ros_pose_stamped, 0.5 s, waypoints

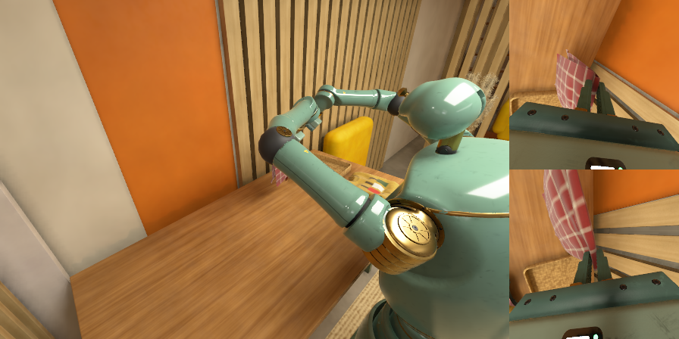R 678 -115 1080, 57 24 -79, 76 23 61, 11. L 636 38 1080, 61 10 -79, 76 23 61, 11. Base. Camera 10 645 1477, 68 -53 -50, -64 -76 -6
right_pose: {position: {x: 0.6784, y: -0.1152, z: 1.0805}, orientation: {x: 0.557, y: 0.765, z: 0.277, w: 0.168}}
right_gripper: {position: 0.0112}
left_pose: {position: {x: 0.6358, y: 0.0375, z: 1.0796}, orientation: {x: 0.575, y: 0.751, z: 0.236, w: 0.222}}
left_gripper: {position: 0.0110}
base: {forward: 0.0000, left: 0.0000, turn_left: 0.000}

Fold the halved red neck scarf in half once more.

right_pose: {position: {x: 0.6788, y: -0.1173, z: 1.0801}, orientation: {x: 0.557, y: 0.765, z: 0.278, w: 0.168}}
right_gripper: {position: 0.0059}
left_pose: {position: {x: 0.6360, y: 0.0358, z: 1.0794}, orientation: {x: 0.575, y: 0.751, z: 0.237, w: 0.221}}
left_gripper: {position: 0.0069}
base: {forward: -0.0067, left: 0.0312, turn_left: 0.025}
